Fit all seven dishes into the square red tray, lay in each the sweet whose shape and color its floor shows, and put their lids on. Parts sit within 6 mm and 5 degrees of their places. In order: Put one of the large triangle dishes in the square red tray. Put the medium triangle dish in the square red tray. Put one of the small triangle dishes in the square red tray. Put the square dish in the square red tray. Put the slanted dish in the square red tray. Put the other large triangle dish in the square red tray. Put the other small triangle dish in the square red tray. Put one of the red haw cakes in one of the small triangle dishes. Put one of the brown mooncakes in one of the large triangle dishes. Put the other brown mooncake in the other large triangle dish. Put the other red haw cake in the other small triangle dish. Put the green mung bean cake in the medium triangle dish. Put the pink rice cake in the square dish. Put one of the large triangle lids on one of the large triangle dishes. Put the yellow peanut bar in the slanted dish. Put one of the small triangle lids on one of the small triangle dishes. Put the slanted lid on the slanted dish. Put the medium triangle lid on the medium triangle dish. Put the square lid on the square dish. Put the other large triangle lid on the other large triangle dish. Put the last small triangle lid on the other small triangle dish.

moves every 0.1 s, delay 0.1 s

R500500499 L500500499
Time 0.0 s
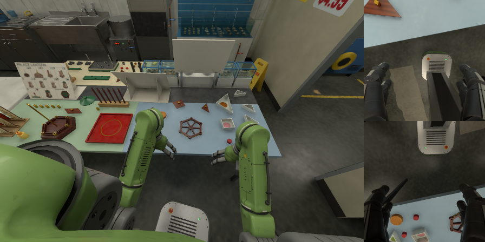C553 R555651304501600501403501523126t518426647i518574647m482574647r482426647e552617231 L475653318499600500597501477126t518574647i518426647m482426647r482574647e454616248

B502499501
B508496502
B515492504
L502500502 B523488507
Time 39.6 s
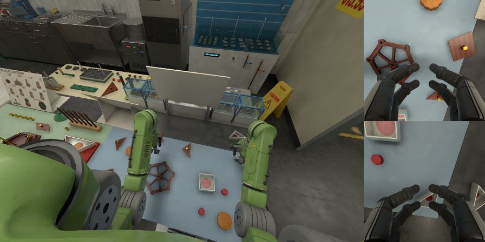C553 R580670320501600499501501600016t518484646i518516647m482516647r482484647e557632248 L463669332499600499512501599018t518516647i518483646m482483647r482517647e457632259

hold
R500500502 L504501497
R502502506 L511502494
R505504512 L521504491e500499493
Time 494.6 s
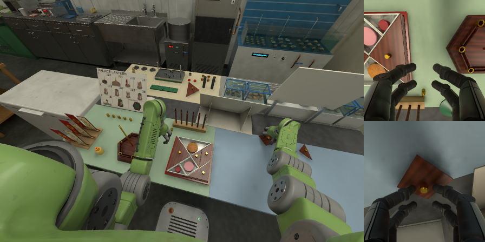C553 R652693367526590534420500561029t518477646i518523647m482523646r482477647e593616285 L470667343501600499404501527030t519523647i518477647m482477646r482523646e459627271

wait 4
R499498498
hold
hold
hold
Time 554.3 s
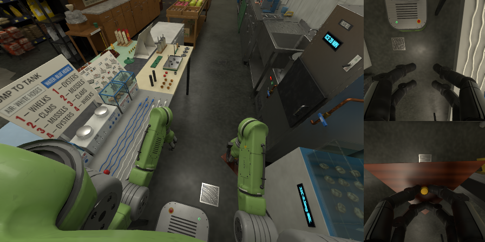C553 R564661312499600501480501402008t518488645i518513645m482506645r482497646e554625242 L479667333501600499404501529030t519523647i518477647m482477646r482523646e459626263

B497500495
B493501489
B488502481
B483502474
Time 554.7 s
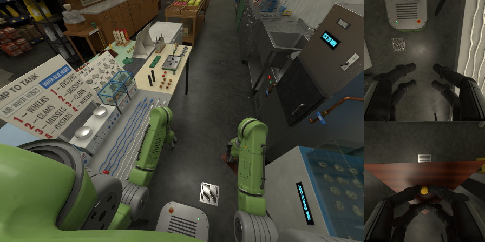C553 R563661312499600501480501402008t518488645i518513645m482506645r482497646e553625240 L478667333501600499404501529030t519523647i518477647m482477646r482523646e458626261

B478503467
B474504461
B470505454
B466505448
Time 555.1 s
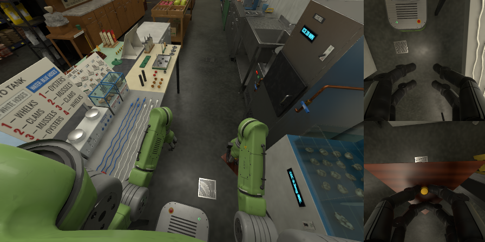C553 R563661312499600501480501402008t518488645i518513645m482506645r482497646e553625239 L478667333501600499404501529030t519523647i518477647m482477646r482523646e458626261

B462506442
B459507437
B457508433
B454508429
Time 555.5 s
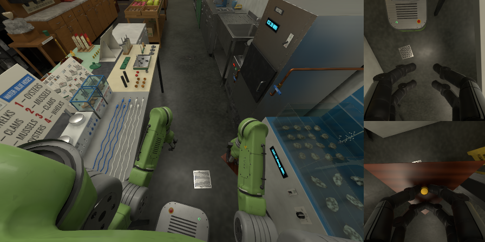C553 R563661312499600501480501402008t518488645i518513645m482506645r482497646e553625238 L478667333501600499404501529030t519523647i518477647m482477646r482523646e458626261

B451509424
B449509421
B447510418
B445510416
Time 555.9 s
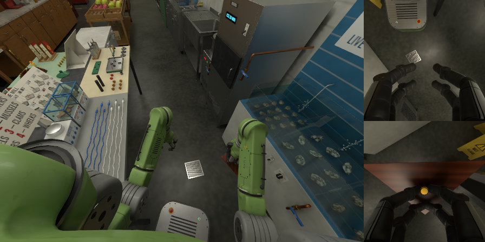C553 R563661312499600501480501402008t518488645i518513645m482506645r482497646e553625237 L478667333501600499404501529030t519523647i518477647m482477646r482523646e458626261

B444511414
B444511413
B444511412
B443511412
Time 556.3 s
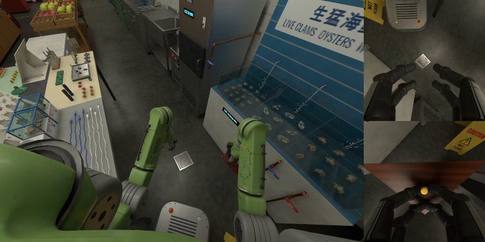C553 R563661312499600501480501402008t518488645i518513645m482506645r482497646e553625238 L478667333500600499404501529030t519523647i518477647m482477646r482523646e458626262

B444511413
B445511415
B446510416
B447510418
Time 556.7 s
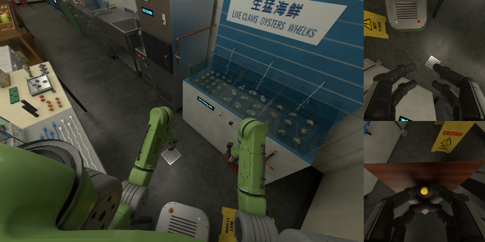C553 R563661313499600501480501402008t518488645i518513645m482506645r482497646e553625238 L478667333500600499404501529030t519523647i518477647m482477646r482523646e458626262

B449509421
B451509425
B454508429
B457508433
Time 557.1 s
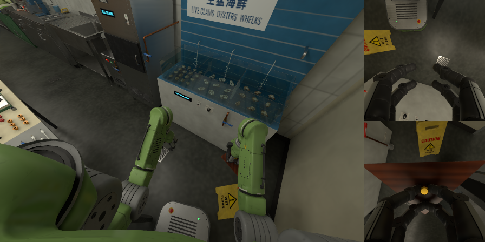C553 R563661313499600501480501402008t518488645i518513645m482506645r482497646e553625239 L478667333500600499404501529030t519523647i518477647m482477646r482523646e459626262

B460507438
B464506444
B467505450
B471504456
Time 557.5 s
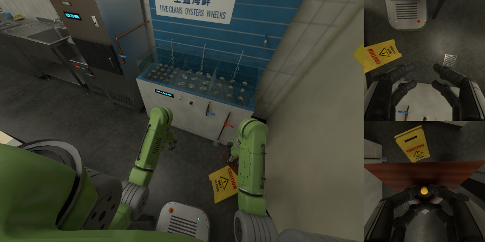C553 R564661313499600501480501402008t518488645i518513645m482506645r482497646e554625240 L479667333501600499404501529030t519523647i518477647m482477646r482523646e459626263

B475503462
B480503468
B484502475
B489502483
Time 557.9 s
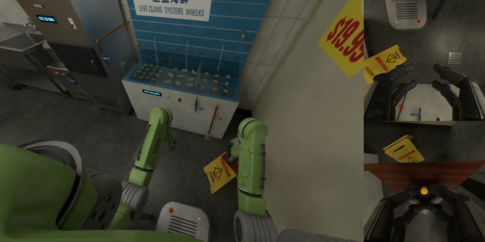C552 R564661313499600501480501402008t518488645i518513645m482506645r482497646e554625242 L479667334501600500404501529030t519523647i518477647m482477646r482523646e459626264

B493501490
hold
hold
hold
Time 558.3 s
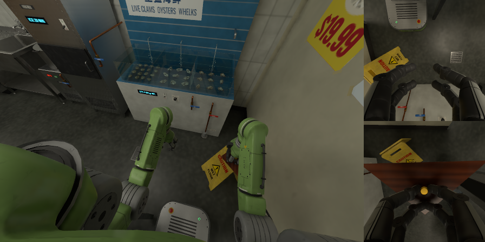C553 R564661313499600501480501402008t518488645i518513645m482506645r482497646e554625243 L479667333501600499404501529030t519523647i518477647m482477646r482523646e459626264

hold
hold
hold
hold
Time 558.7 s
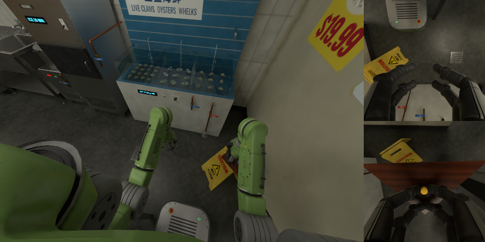C553 R563661312499600501480501402008t518488645i518513645m482506645r482497646e554625242 L479667333501600499404501529030t519523647i518477647m482477646r482523646e459626263

B498500500
B494500500
B491500500
B487500500
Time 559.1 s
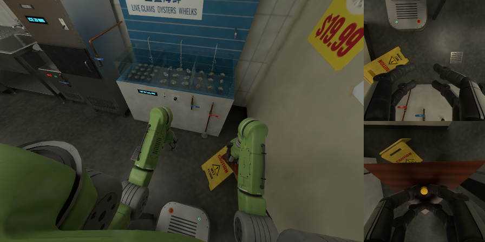C553 R563661312499600501480501402008t518488645i518513645m482506645r482497646e554625241 L479667333501600499404501529030t519523647i518477647m482477646r482523646e458626261

B483500500
B480500500
B477500499
B473499499
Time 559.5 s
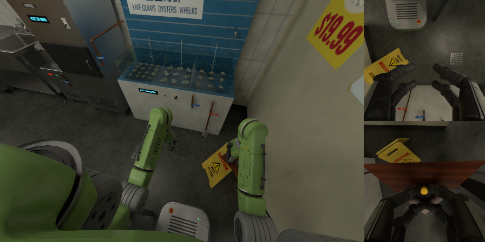C553 R563661312499600501480501402008t518488645i518513645m482506645r482497646e553625240 L479667333501600499404501529030t519523647i518477647m482477646r482523646e458626261

B470499500
B467500500
B463500500
B460500499
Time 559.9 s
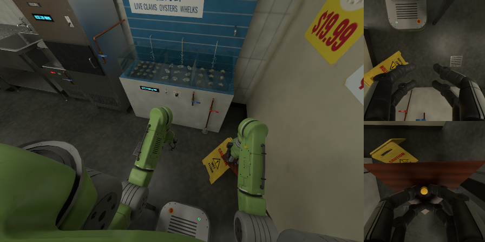C553 R563661312499600501480501402008t518488645i518513645m482506645r482497646e553625239 L478667333501600499404501529030t519523647i518477647m482477646r482523646e458626260

B457499499
B454499499
B451499500
B449500500
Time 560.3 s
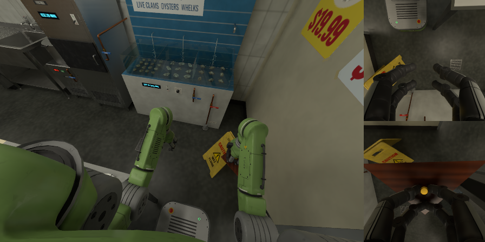C553 R564661312499600501480501402008t518488645i518513645m482506645r482497646e553625239 L479667333501600499404501529030t519523647i518477647m482477646r482523646e458626260

B446500499
B443500499
B440499499
B438499500
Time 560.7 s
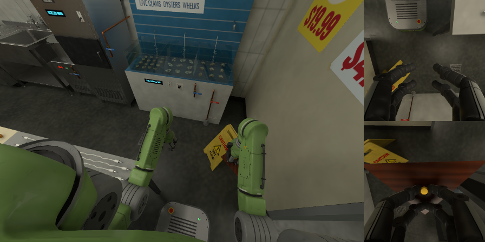C553 R563661312499600501480501402008t518488645i518513645m482506645r482497646e553625238 L479667333501600499404501529030t519523647i518477647m482477646r482523646e458626259

B436499499
B435500499
B433499499
B431499500
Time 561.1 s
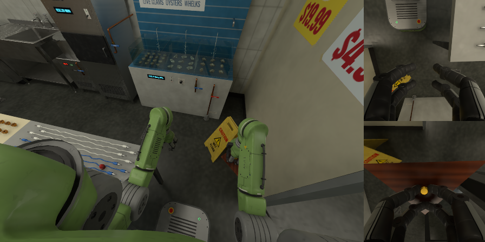C553 R563661312499600501480501402008t518488645i518513645m482506645r482497646e553625239 L478667333501600499404501529030t519523647i518477647m482477646r482523646e458626259

B428499499
B427500499
B426499499
B426499499
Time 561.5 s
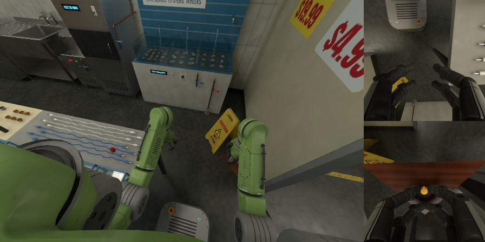C553 R563661312499600501480501402008t518488645i518513645m482506645r482497646e553625238 L479667333501600499404501529030t519523647i518477647m482477646r482523646e458626259

B424499499
B423500499
B422499499
B422499499
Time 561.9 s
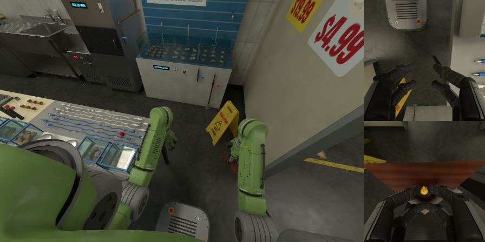C553 R563661312499600501480501402008t518488645i518513645m482506645r482497646e553625238 L479667333501600499404501529030t519523647i518477647m482477646r482523646e458626259

B422499499
B421499499
B422499499
B421499500
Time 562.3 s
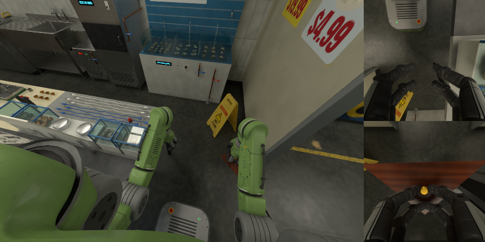C553 R564661312499600501480501402008t518488645i518513645m482506645r482497646e553625238 L479667333501600499404501529030t519523647i518477647m482477646r482523646e458626259

B422500500
B422500499
B423499499
B424499499
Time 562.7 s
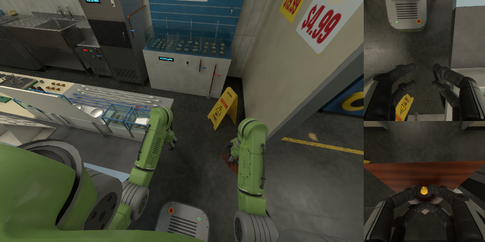C553 R564661312499600501480501402008t518488645i518513645m482506645r482497646e553625238 L479667333501600499404501529030t519523647i518477647m482477646r482523646e458626259

B425499499
B426499499
B428499499
B429500499
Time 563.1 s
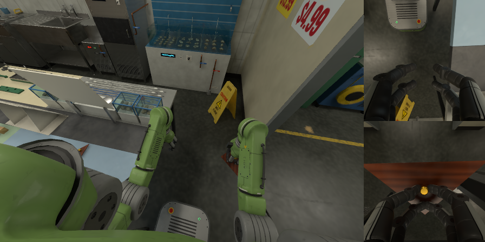C553 R564661313499600501480501402008t518488645i518513645m482506645r482497646e553625239 L479667333501600499404501529030t519523647i518477647m482477646r482523646e458626260

B430500499
B432499499
B433499499
B435499500
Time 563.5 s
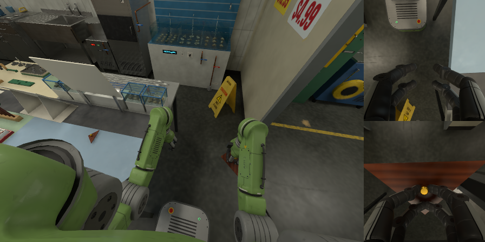C553 R564661313500600501480501402008t518488645i518513645m482506645r482497646e553625239 L479667333501600499404501529030t519523647i518477647m482477646r482523646e458626260

B438499500
B441499499
B443500499
B445500499
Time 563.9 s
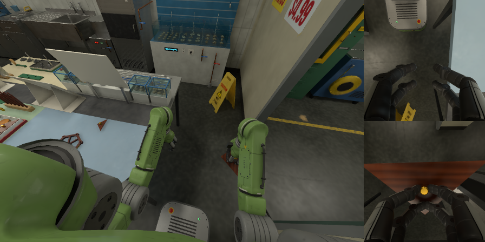C553 R564661313499600501480501402008t518488645i518513645m482506645r482497646e553625240 L479667333501600499404501529030t519523647i518477647m482477646r482523646e458626261

B447500500
B451499500
B453499499
B456500499
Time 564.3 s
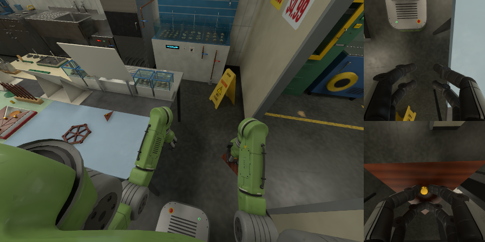C553 R564661313500600501480501402008t518488645i518513645m482506645r482497646e554625240 L479667333501600499404501529030t519523647i518477647m482477646r482523646e459626261

B459500499
B463499500
B466499500
B469500500
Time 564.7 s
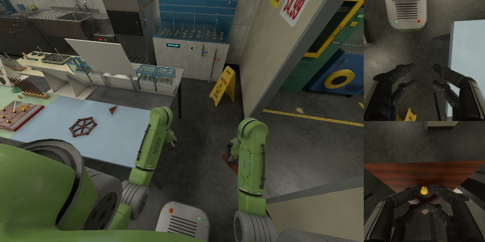C553 R564661313500600501480501402008t518488645i518513645m482506645r482497646e554625241 L479667333501600499404501529030t519523647i518477647m482477646r482523646e459626262

B472500499
B476500499
B479500500
B483500500
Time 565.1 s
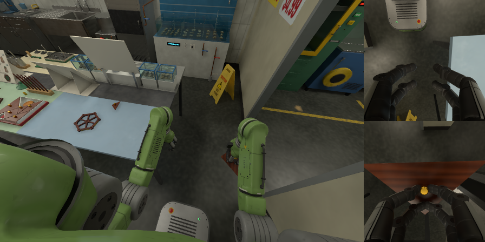C553 R564661313499600501480501402008t518488645i518513645m482506645r482497646e554625242 L479667333501600499404501529030t519523647i518477647m482477646r482523646e459626263

B486500500
B490500500
B493500500
hold
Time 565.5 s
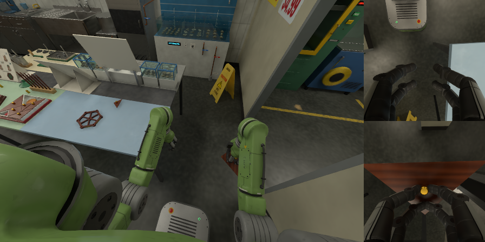C553 R564661313499600501480501402008t518488645i518513645m482506645r482497646e554625243 L479667333501600499404501529030t519523647i518477647m482477646r482523646e459626263

hold
hold
B500501500
B500505500
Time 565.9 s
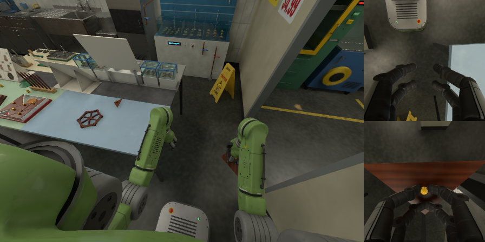C553 R564661312499600501480501402008t518488645i518513645m482506645r482497646e554625242 L479667333501600499404501529030t519523647i518477647m482477646r482523646e459626263

B500512500
B501520501
B501527501
B501534501
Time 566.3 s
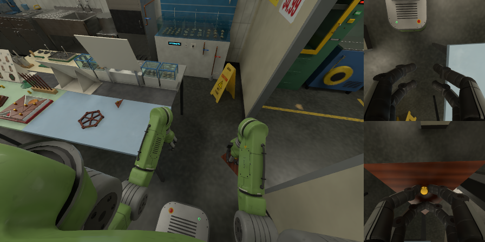C553 R563661313499600501480501402008t518488645i518513645m482506645r482497646e550625244 L478667333500600500404500529030t519523647i518477647m482477646r482523646e455626264

B502540501
B502546501
B502550501
B502555502
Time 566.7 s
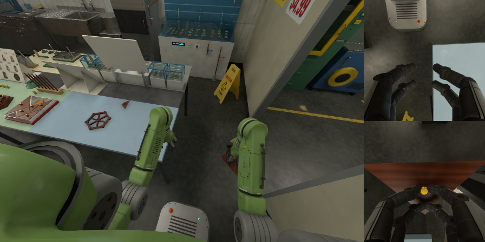C553 R563661313499600501480501402008t518488645i518513645m482506645r482497646e553625242 L478667333501600499404501529030t519523647i518477647m482477646r482523646e458626263

B503559502
B503562502
B503565502
B503567502
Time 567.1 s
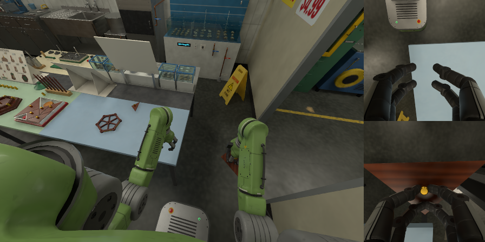C553 R563661312499600501480501402008t518488645i518513645m482506645r482497646e550625244 L478667333501600499404501529030t519523647i518477647m482477646r482523646e455626264

B503568502
B502567502
B502566502
B503565502
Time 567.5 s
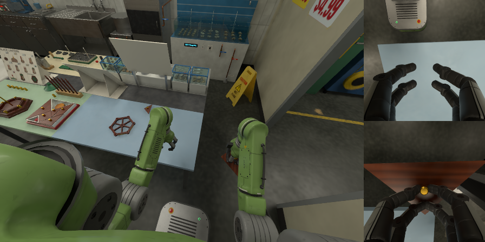C553 R564661312500600501480501402008t518488645i518513645m482506645r482497646e551625243 L479667333501600499404501529030t519523647i518477647m482477646r482523646e456626263

B503563502
B503559502
B502555501
B502550501
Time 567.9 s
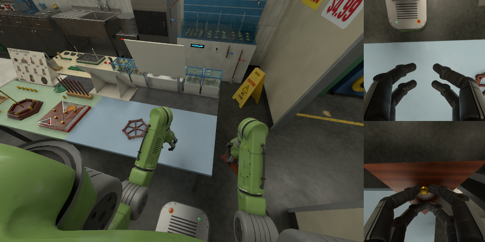C553 R564661312500600501480501402008t518488645i518513645m482506645r482497646e552625243 L479667333501600499404501529030t519523647i518477647m482477646r482523646e457626264

B502545501
B502539501
B501533501
B501526501
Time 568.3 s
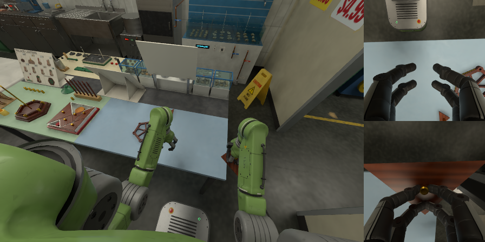C553 R564661312500600501480501402008t518488645i518513645m482506645r482497646e553625242 L479667333501600499404501529030t519523647i518477647m482477646r482523646e458626263

B501519501
B500511500
B501505500
B506507500
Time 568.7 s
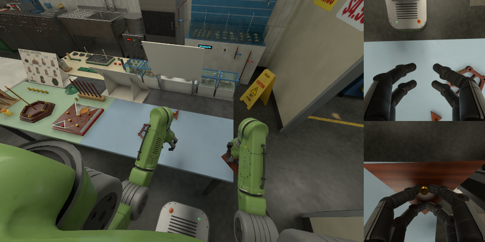C553 R564661312500600501480501402008t518488645i518513645m482506645r482497646e555625242 L479667333501600499404501529030t519523647i518477647m482477646r482523646e460626263

B514515500
B524525500
B532534500
B539541501
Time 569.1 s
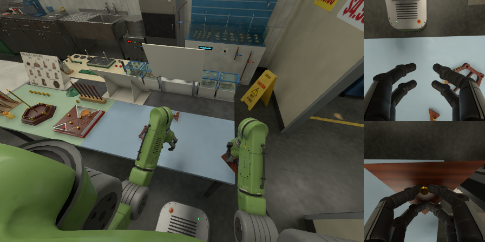C552 R562661314499600502480502402008t518488645i518513645m482506645r482497646e550625248 L477666335500600500404500529030t519523647i518477647m482477646r482523646e455626269

B543546501
B544547500
Rt500528484i500458469 B543546500
B539541500
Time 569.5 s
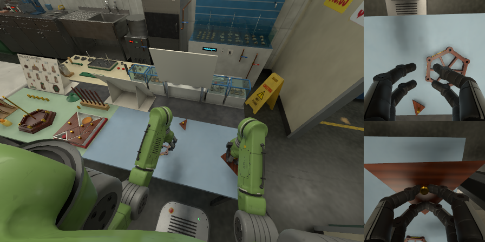C553 R564661312500600501480501402008t518488645i518513645m482506645r482497646e553625244 L479667333501600499404501529030t519523647i518477647m482477646r482523646e458626265

B533535500
B525527500
B517518500
hold
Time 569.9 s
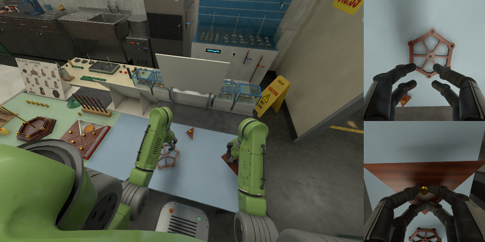C553 R564661311500600501480501402008t518488645i518513645m482506645r482497646e554625241 L479667332501600499404501529030t519523647i518477647m482477646r482523646e459626261

hold
hold
hold
hold
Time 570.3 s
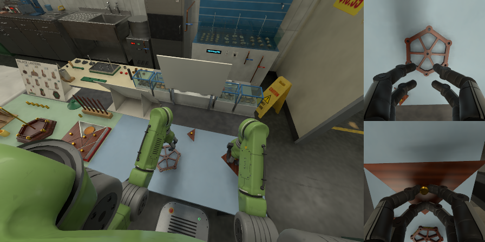C553 R564661312499600501480501402008t518488645i518513645m482506645r482497646e554625242 L479667333501600500404501529030t519523647i518477647m482477646r482523646e458626263

hold
hold
hold
hold
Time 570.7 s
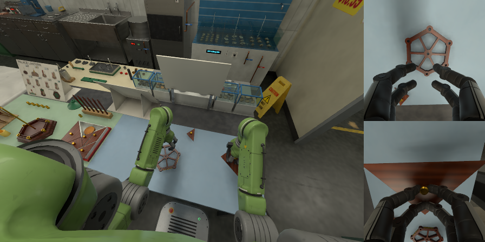C553 R564661312500600501480501402008t518488645i518513645m482506645r482497646e554625242 L479667333501600499404501529030t519523647i518477647m482477646r482523646e459626262

hold
hold
L503501503500499500500
L507503509500497500500
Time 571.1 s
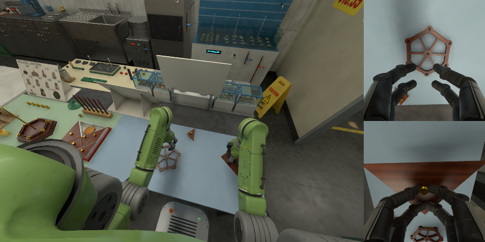C553 R563661312499600501480501402008t518488645i518513645m482506645r482497646e554625243 L479667333501600499404501528030t519523647i518477647m482477646r482523646e459626264

L513505516500495500500
L517507521500493500500
L522508526501491500500
L526508529501489499500
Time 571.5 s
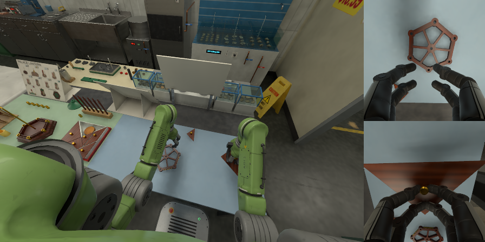C553 R564661312500600501480501402008t518488645i518513645m482506645r482497646e554625242 L485670341500600499402501520030t519523647i518477647m482477646r482523646e463628273

L528509531501489499500
L528509531501489499500
L527509531501489499500
L527509531501489499500
